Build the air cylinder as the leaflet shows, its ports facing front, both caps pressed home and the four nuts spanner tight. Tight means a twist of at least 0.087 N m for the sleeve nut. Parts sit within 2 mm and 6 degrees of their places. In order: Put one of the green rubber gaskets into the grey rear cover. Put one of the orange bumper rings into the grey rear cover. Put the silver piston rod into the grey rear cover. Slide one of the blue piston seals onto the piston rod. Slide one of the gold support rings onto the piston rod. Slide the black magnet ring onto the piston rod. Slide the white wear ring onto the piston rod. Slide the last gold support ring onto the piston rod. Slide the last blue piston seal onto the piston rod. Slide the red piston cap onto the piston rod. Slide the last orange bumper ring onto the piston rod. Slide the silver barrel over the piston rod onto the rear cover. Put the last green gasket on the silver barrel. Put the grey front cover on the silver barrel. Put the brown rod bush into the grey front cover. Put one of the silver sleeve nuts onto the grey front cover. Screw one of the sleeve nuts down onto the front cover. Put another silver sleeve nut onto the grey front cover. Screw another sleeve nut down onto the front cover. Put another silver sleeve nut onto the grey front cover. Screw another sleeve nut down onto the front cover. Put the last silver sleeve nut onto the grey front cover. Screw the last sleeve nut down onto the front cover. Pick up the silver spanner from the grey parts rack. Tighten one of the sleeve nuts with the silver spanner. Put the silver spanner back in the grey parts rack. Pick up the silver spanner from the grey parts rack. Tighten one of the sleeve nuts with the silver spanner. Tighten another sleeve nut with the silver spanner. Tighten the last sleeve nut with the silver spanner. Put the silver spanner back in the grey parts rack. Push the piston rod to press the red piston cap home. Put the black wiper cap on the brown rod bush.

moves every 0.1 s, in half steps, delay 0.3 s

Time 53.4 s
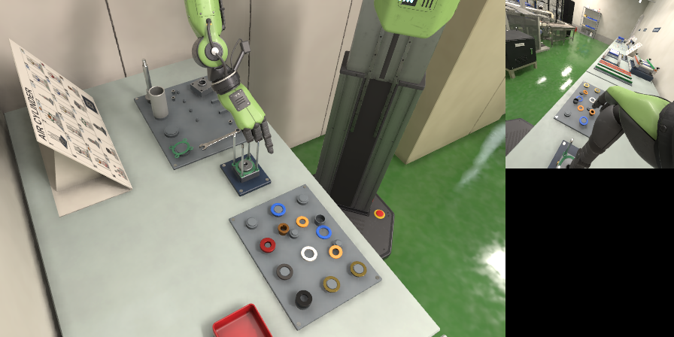C551 R509673410519597516557502418072t515488623i515605624m506544574r490540567e477568458

B500500580
B500500582
B500500583
B500500582
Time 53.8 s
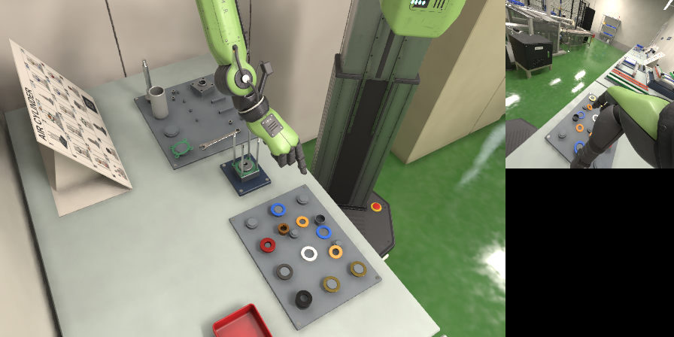C551 R527673392515597519573503431072t515488623i515605624m506544574r490540567e486568432

B500500581
B500500577
B500500572
B500500566
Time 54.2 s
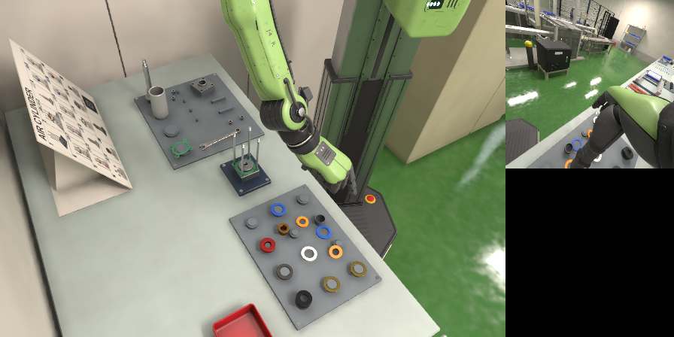C551 R552673377510597522587503451072t515488623i515605624m506544574r490540567e502568406

B500500558
B500500550
B500500540
B500500530
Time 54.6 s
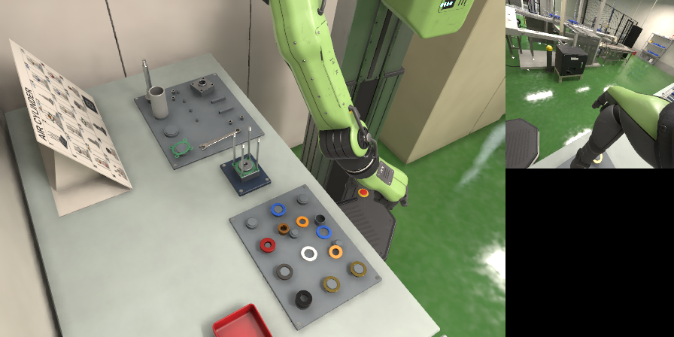C551 R575673369505597524595503469072t515488623i515605624m506544574r490540567e519568388

B500500519
R497502500 B500500509
hold
hold
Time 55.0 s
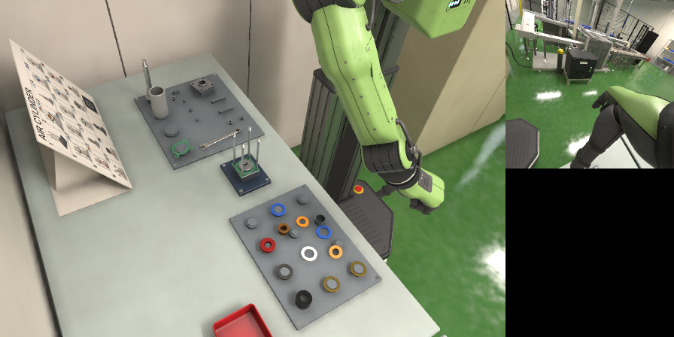C551 R588673367502597524598503480072t515488623i515605624m506544574r490540567e529568381

hold
hold
R493508496497502500500t500503501i500497501
R482518490494502497500t500505502i500495502r500500499
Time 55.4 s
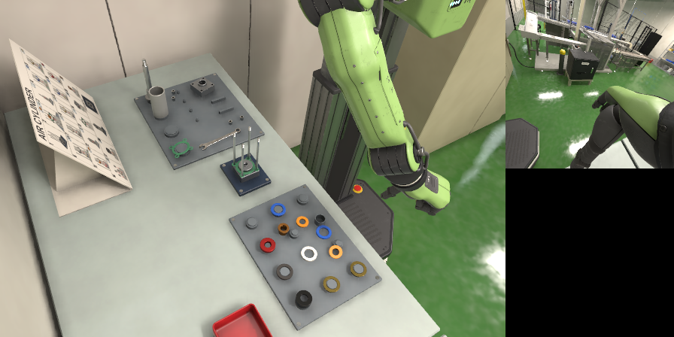C551 R589674366502597524598503481072t515488623i515605624m506544574r490540567e529568380

R468528485491504498500t500518504i500482504m500500497r500500497
R458536481489506498500t500505501i500495501m499500500r500500499
R452542481487508499500t500502499i500501499m500500501r500500501
R448544483486508501500t500501498i500504497
